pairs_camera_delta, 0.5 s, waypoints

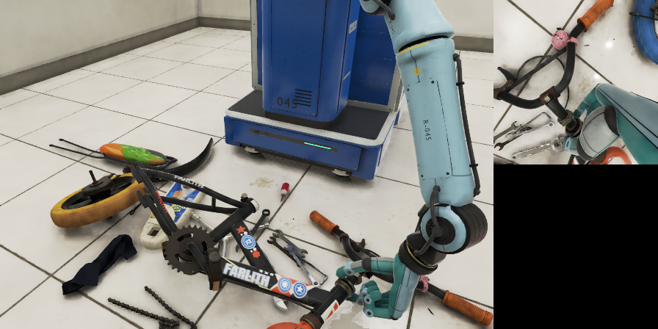R 215 253 737, -76 24 60, 43 88 20, 24, tips 18 26 147, 18 85 148, 7 52 87, -12 48 77, -25 47 70. Camera 695, -3 -84 -54

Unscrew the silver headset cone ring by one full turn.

position x=+0 y=+0 z=+0 grip=-6 thumb thumb_x=+0 thumb_y=+8 thumb_z=-1 index index_x=+0 index_y=-5 index_z=-1 middle middle_x=+0 middle_y=+0 middle_z=+1 ring ring_x=+0 ring_y=+0 ring_z=+1 little little_x=+0 little_y=+0 little_z=+1
